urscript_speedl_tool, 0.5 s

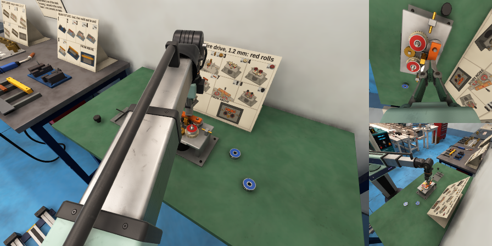R 8 403 442, 1 100 0, 23 0 97, 0. Base. Camera 546, -2 72 69, 100 2 0

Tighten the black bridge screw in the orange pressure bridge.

speedl(in_tool([-0.002, -0.001, 0.000, 0.01, 0.01, 2.10]), a=5)
rq_move(254)
set_base([0.000, 0.000, 0.000])
